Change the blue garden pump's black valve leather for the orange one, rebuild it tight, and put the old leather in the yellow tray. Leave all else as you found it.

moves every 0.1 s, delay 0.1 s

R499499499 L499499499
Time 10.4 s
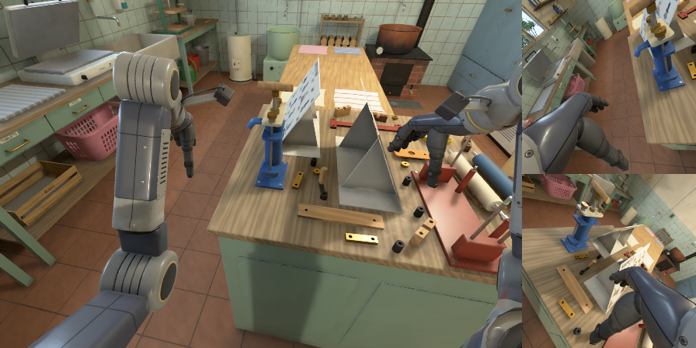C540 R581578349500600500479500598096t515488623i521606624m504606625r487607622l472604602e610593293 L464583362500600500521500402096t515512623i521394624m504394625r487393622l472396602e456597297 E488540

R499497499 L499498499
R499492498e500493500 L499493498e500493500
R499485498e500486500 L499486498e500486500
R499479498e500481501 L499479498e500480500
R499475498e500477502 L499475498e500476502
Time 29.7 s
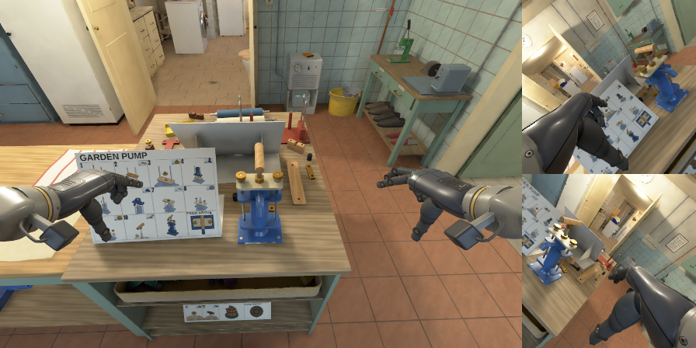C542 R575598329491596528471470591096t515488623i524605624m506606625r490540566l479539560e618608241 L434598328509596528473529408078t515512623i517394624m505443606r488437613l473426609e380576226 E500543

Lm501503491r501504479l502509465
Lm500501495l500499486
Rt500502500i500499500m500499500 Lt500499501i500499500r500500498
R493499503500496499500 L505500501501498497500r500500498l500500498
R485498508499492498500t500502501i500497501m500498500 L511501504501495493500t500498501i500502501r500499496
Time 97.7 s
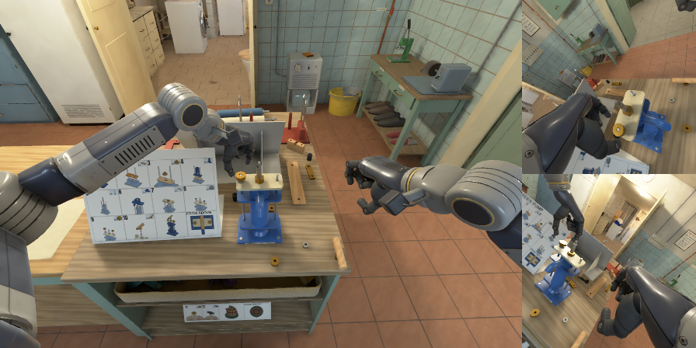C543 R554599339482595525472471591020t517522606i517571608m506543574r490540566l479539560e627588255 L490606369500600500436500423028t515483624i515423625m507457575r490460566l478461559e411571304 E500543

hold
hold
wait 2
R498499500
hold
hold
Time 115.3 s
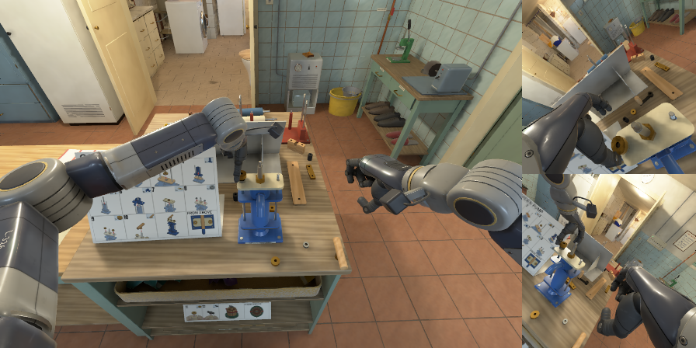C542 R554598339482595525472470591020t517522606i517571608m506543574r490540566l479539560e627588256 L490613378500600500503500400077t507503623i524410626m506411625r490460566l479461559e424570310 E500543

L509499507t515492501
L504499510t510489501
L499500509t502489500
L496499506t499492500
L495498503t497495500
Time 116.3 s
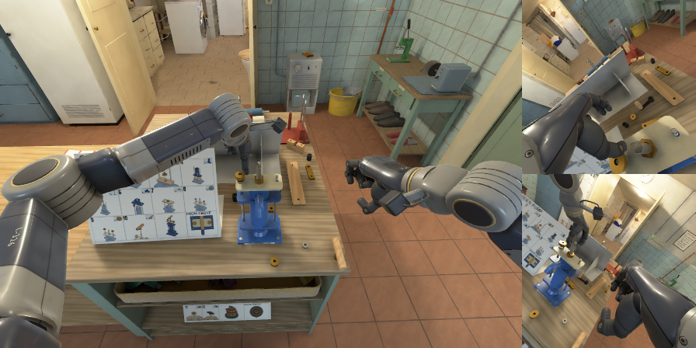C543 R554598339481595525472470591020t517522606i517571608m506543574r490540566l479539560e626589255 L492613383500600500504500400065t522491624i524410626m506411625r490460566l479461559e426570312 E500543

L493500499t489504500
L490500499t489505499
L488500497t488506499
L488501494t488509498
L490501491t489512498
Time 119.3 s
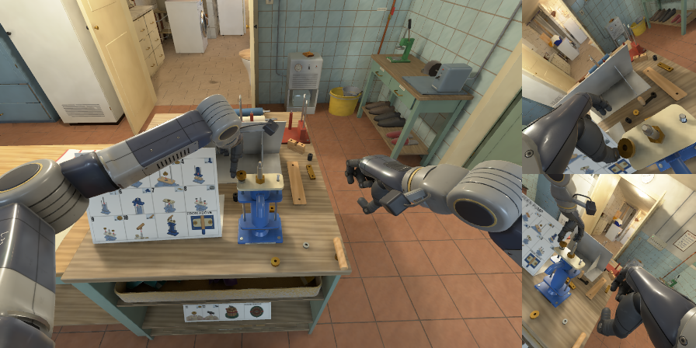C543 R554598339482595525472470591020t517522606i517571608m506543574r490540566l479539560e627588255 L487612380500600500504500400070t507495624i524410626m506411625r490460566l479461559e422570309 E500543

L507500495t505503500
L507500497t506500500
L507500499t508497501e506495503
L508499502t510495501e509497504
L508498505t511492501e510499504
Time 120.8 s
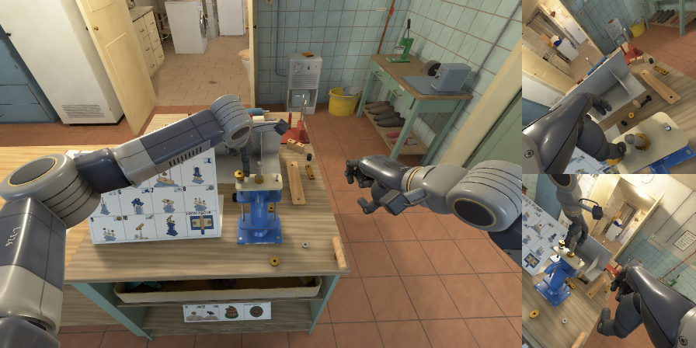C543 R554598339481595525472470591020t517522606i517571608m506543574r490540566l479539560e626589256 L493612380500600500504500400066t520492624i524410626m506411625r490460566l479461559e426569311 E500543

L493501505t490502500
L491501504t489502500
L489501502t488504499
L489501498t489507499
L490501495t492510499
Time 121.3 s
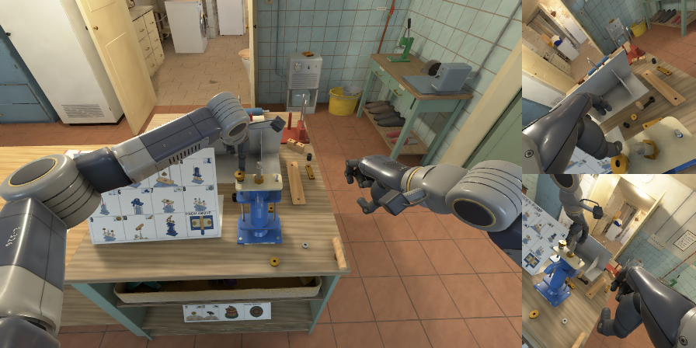C543 R554598339481595525472470591020t517522606i517571608m506543574r490540566l479539560e626588255 L490613383500600500504500400061t513487624i524410626m506411625r490460566l479461559e426569311 E500543

L492501493t497512499
L495500493t502511499
L497500492t505509500
L499500492t507506500
L501500492t508503501
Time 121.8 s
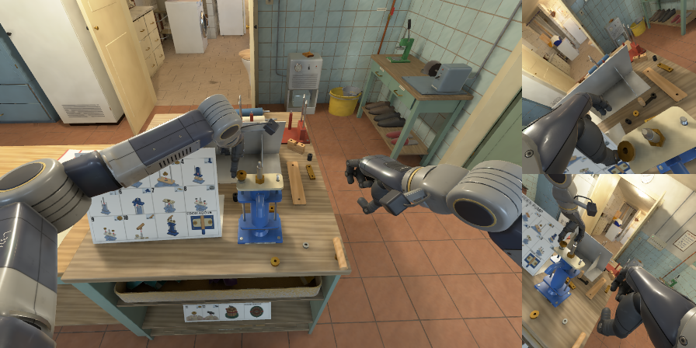C543 R554598339482595525472470591020t517522606i517571608m506543574r490540566l479539560e627589255 L487613381500600500503500400074t507499623i524410626m506411625r490460566l479461559e423570310 E500543

L503499492t509500501
L505499493t509497501
L507499495t509495501
L508499498t508493501
L508499501t507492501
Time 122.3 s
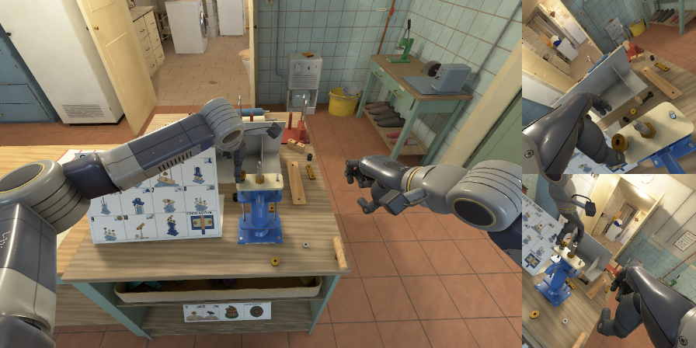C542 R554598339482595525472470591020t517522606i517571608m506543574r490540566l479539560e627589256 L489613377500600500503500400078t514503624i524410626m506411625r490460566l479461559e422571310 E500543

L507499504t505490501
L505499506t501489501
L502499507t498490500e507497503
L498499508t496492500e506496503
L496499507t494495500
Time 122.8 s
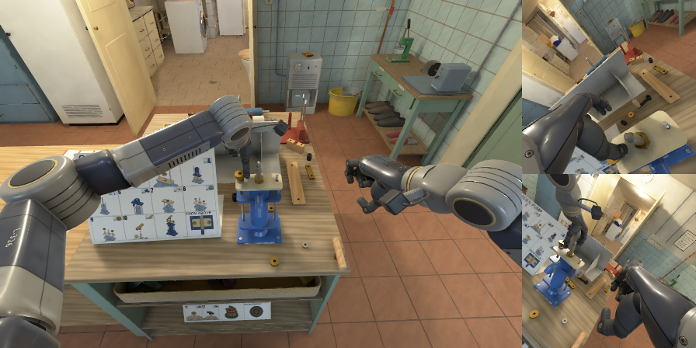C543 R554598339481595525472470591020t517522606i517571608m506543574r490540566l479539560e626588256 L493613380500600500503500400068t522493624i524410626m506411625r490460566l479461559e426570311 E500543

L495498506t493498500
L493498504t492501500
L491499502t492504500
L490499500t493506499
L490500497t494508499
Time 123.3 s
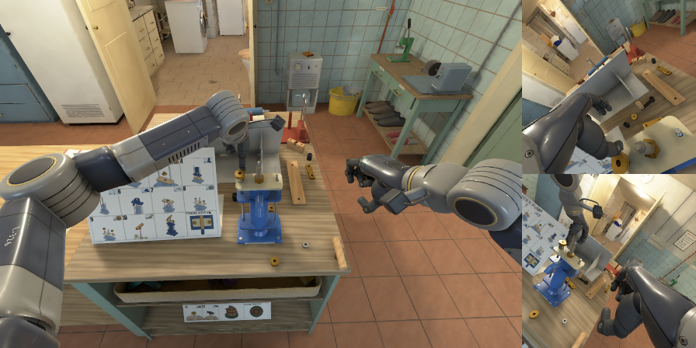C543 R554598339481595525472470591020t517522606i517571608m506543574r490540566l479539560e626588255 L490612383500600500504500400061t516487625i524410626m506411625r490460566l479461559e426569311 E500543

L492500494t496510499
L494500492t499511500
L496499491t502511500
L500499491t505509500
L502500492t507505500
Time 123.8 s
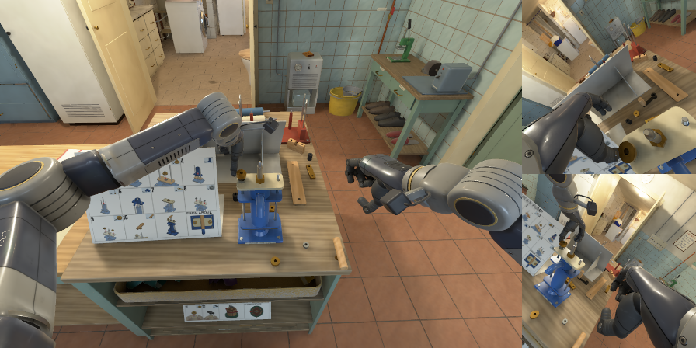C543 R554598339482595525472470591020t517522606i517571608m506543574r490540566l479539560e627588255 L487612381500600500503500400071t508497624i524410626m506411625r490460566l479461559e423570310 E500543

L505500492t508502500
L507500493t509499501
L508500495t509498501
L509500495t510496501
L511501491t508493501e505498502
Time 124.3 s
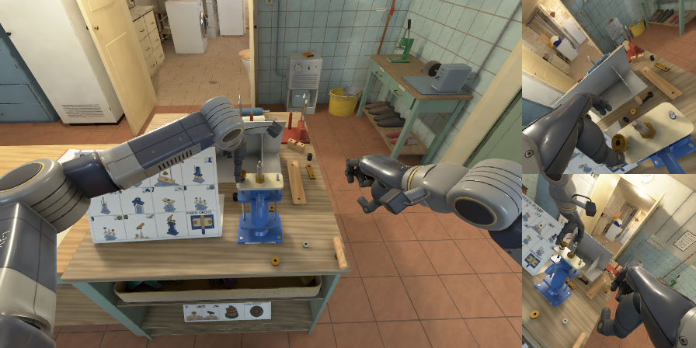C542 R554598339482595525472470591020t517522606i517571608m506543574r490540566l479539560e627588256 L490612378500600500503500400078t514504624i524410626m506411625r490460566l479461559e423570310 E500543

L510501490t504491501e504496502
L505500493t499495500e502498501
L501499496t496498500
hold
Lt497501500
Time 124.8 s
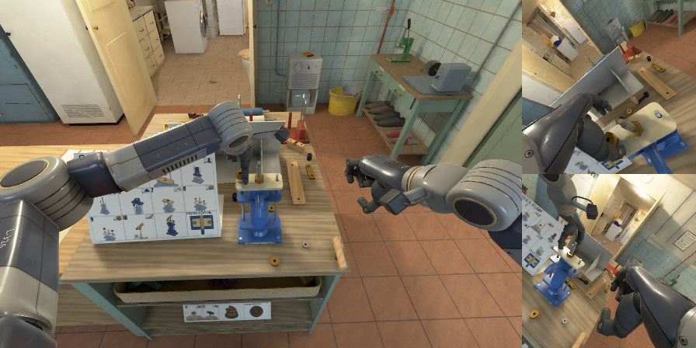C543 R554598339481595525472470591020t517522606i517571608m506543574r490540566l479539560e627588256 L493613374500600500503500400069t517495624i524410626m506411625r490460566l479461559e424570310 E500543

L497499496t498493500i500505500m500507500
L493499487t499488500i500511500m500512500
L491500483500505500500m500512500
L493499489500519500500t500496500i500510500m500505500
L497499496500531500500t500497500i500505500m500504500
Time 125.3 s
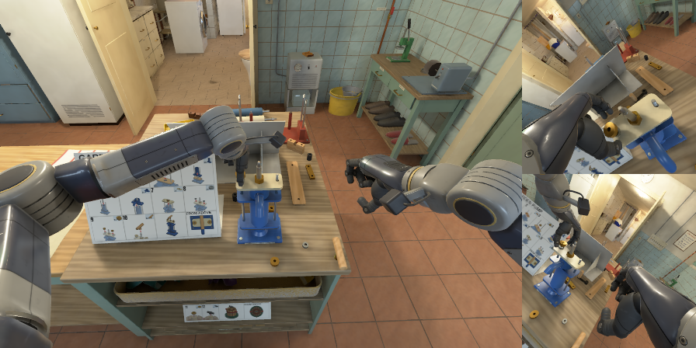C543 R554598339481595525472470591020t517522606i517571608m506543574r490540566l479539560e626588256 L490613370500600500497500400049t515485624i524421626m506422625r490460566l479461559e420570308 E500543

L499499499500535500500t500497500e483505490
L499499499500535500500
L499499499500535499500t500496499i500503499m500502499r500500499
L499499499500530499500t500499500i500501500m501500500r499500500
L499499500500516499500r499500500
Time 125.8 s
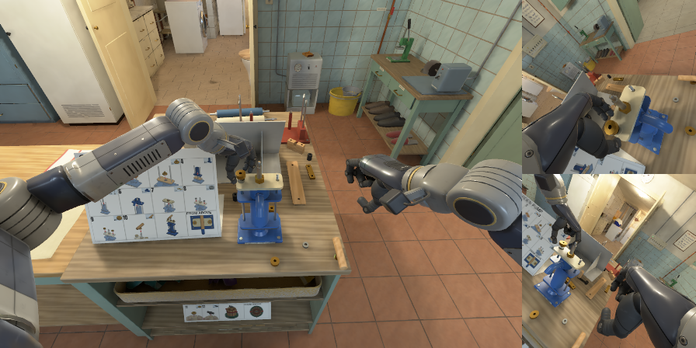C543 R554598339481595525472470591020t517522606i517571608m506543574r490540566l479539560e627588256 L490613369500600500437500422040t515481624i524426625m506425625r490460566l479461559e412574303 E500543

L499499499500505500500i500499500r500500501
hold
Lt500495500i500506500m499505500
Li500505500
Lt500495500i500505500m500505500
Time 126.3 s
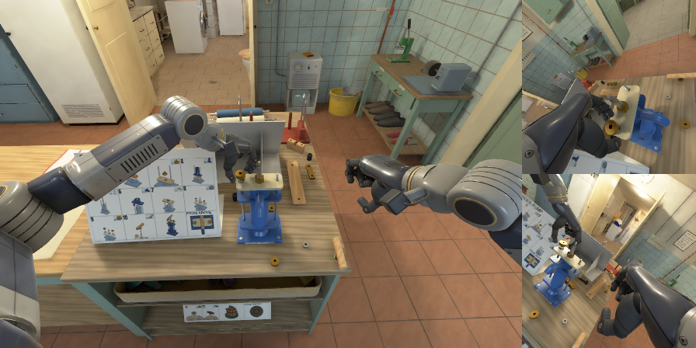C543 R554598339482595525472470591020t517522606i517571608m506543574r490540566l479539560e627588256 L490612370500600500431500428037t515480624i524428626m506427625r490460566l479461559e412576303 E500543

Lt500496500i500506500m500505500
L500500499t500496500m500505500
Lt500496500i500505500m500505500
Lt499500500i500506500m500505500
Lt500501500i500506500m500505500
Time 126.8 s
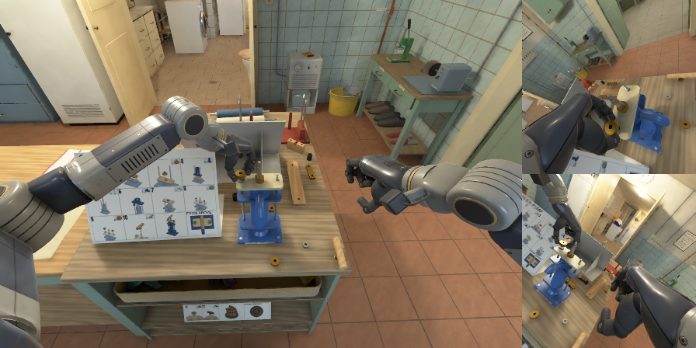C543 R554598339482595525472470591020t517522606i517571608m506543574r490540566l479539560e627588256 L490613370500600500431500428025t515475625i524435626m506435625r490460566l479461559e412576303 E500543

L499500499500493500500i500501500m500505500e501503500
L499500498500476500500m500505500e503504501
L499500498500461501500t500495499i499504499m500501499r500500499
L499499497500455501500t501487498i499509498m500504498r500500498l500499499
L499499497500453500500t502480495i498512497m500508496r500500497l501500497
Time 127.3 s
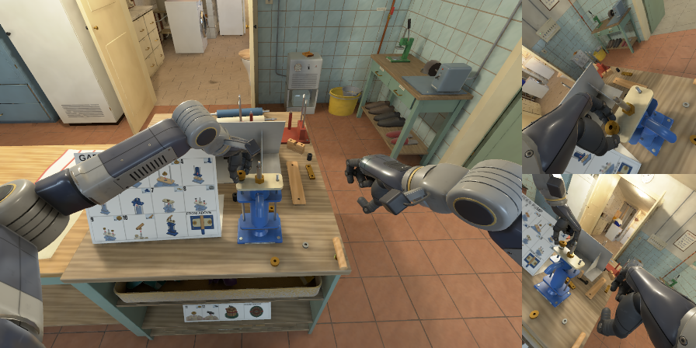C543 R554598339482595525472470591020t517522606i517571608m506543574r490540566l479539560e627588255 L490613370500600499465499406023t515476624i524437626m506438626r490460566l479461559e413576304 E500543

L500499498500452500500t502478493i498514495m499511495r500500497
L500499499500452501500t502478493i497515495m499513495r500500497l501500497e538487518
L500499499500453501500m499512495r500500497e542484517
L500498499501459501500t503478493r500500497l500500498
L501496499501476501500r500500497l500500498
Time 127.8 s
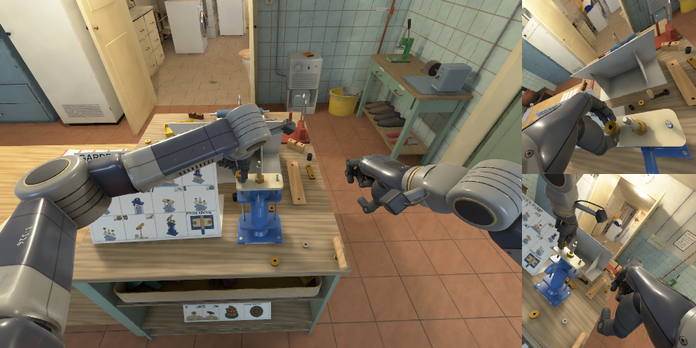C543 R554598339482595525472470591020t517522606i517571608m506543574r490540566l479539560e627588256 L490613370501600500549499413020t514474624i524439626m506439625r490460562l479461555e430571312 E500543

L501495499
L501496498500499500500t504477493r500499497l500499498
L500497498
hold
Lr499499498l500499499
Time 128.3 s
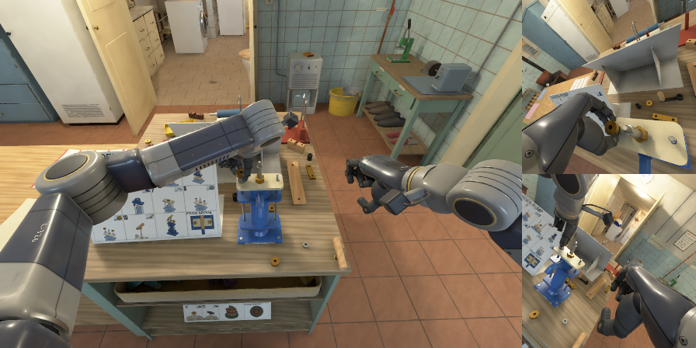C543 R554598339482595525472470591020t517522606i517571608m506543574r490540566l479539560e627588255 L490611369500600500561500421020t514474624i524439626m506439625r490459558l479460553e436570314 E500543

L500497499
L500491499
L498485496500502500500r500498499l500499499
L493485489500506500500
L487488481500510500500e476496494
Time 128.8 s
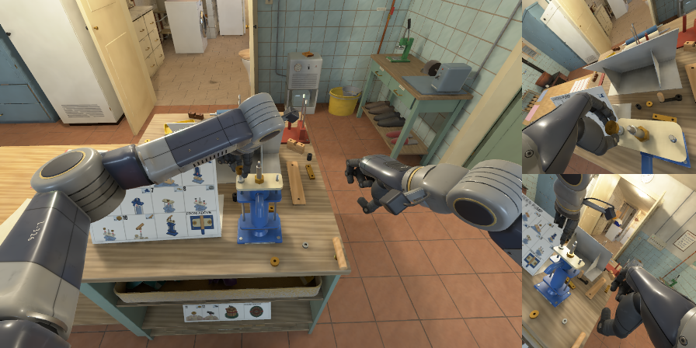C543 R554598339481595525472470591020t517522606i517571608m506543574r490540566l479539560e626588255 L490607368500600500559500419020t515474624i524439626m506439625r490458556l478459551e435568314 E500543

L483494474500513500500e467498490
L481498470499516500500
L481500467499517500500m500510496
L483504467500516500500
L487515468500514500500e469514481
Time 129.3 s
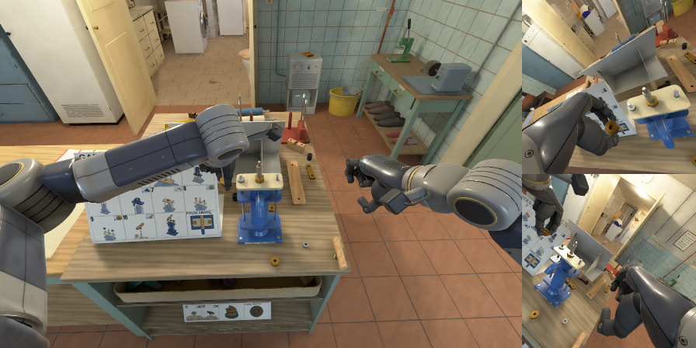C543 R554598339481595525472470591020t517522606i517571608m506543574r490540566l479539560e627588256 L481605354500600500535500406020t515474624i524439626m506439625r490457556l478458551e418569308 E500543

L491528471499510500500e477517483
L497539477499505500500e488521488
L502546482e496524492
L503549482e500525493
L503549482e500525492
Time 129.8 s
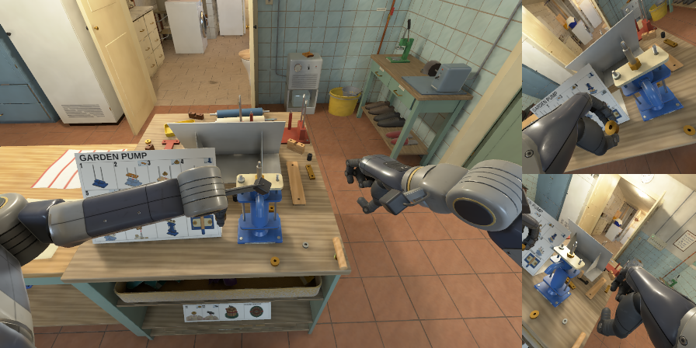C542 R554598339482595525472470591020t517522606i517571608m506543574r490540566l479539560e627589256 L479622342500600500523500403020t515474624i524439626m506439625r490457556l478458551e408579300 E500543

L505549486e503524494
L508548492e508524496
L512548500e514522500
L516547505e519520503
L516545507e520520502
